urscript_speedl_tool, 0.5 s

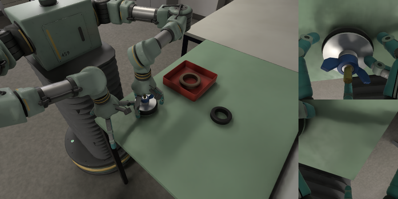R -155 569 411, 11 99 6, -80 13 -58, 142, tips 0 -110 127, 95 55 129, -96 55 129. L -35 554 494, 0 100 0, -41 0 -91, 121, tips 0 69 147, 59 -35 147, -59 -34 147. Camera 582, -2 73 68, 100 3 0

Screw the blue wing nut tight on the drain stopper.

speedl(in_tool([0.001, -0.004, -0.006, 0.06, -0.01, -0.01]), a=5) # right
rq_move(0) # right
set_thumb([0.000, 0.002, 0.000]) # right
set_index([0.000, 0.000, 0.000]) # right
set_middle([0.000, 0.000, 0.000]) # right
speedl(in_tool([0.000, 0.000, 0.001, 0.00, 0.00, 0.00]), a=5) # left
rq_move(66) # left
set_thumb([0.000, -0.022, 0.000]) # left
set_index([-0.017, 0.011, 0.000]) # left
set_middle([0.017, 0.009, 0.001]) # left
